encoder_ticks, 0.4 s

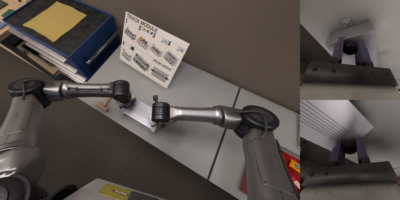R joints 67 18 -100 115 -118 85 66, 344 3 78, 0 0 -100, 56 -83 0, 29. L joints 60 47 -88 119 62 -82 -64, 399 190 75, 0 0 -100, 69 -73 0, 29. Torso joints 438. Base. Head 14 69. Camera 214 14 711, 35 9 -93, 25 -97 0
2806,2251,912,3353,708,3010,2796,29,2725,2587,1048,3399,2754,1112,1323,29,438,0,0,2048,2211,2830

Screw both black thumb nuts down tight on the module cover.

2710,2258,1015,3353,657,3105,3373,24,2799,2584,956,3393,2774,1165,723,24,438,0,0,2048,2212,2830
